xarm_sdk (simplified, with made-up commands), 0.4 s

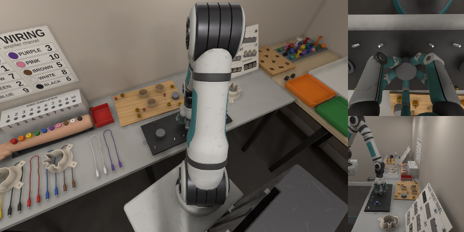R 378 -241 41, -1 0 -100, 91 41 -1, 43, tips 0 -29 145, 28 -9 145, 18 24 145, -17 23 145, -28 -9 145. Base. Head -37 54. Camera 0 141 816, 47 -36 -80, -60 -80 0
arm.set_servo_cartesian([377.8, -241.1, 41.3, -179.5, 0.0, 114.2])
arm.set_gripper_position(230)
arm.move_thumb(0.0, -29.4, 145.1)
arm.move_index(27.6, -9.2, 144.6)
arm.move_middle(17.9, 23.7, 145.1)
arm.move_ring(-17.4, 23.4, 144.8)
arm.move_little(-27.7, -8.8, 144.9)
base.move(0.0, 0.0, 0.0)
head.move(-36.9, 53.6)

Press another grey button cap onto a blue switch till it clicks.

arm.set_servo_cartesian([377.5, -241.3, 41.0, -179.5, 0.0, 114.2])
arm.set_gripper_position(282)
arm.move_thumb(0.0, -35.0, 145.4)
arm.move_index(32.2, -11.0, 145.1)
arm.move_middle(21.2, 27.5, 145.7)
arm.move_ring(-20.6, 27.6, 145.3)
arm.move_little(-32.7, -10.5, 145.4)
base.move(0.1, -0.1, 0.0)
head.move(-36.7, 53.5)
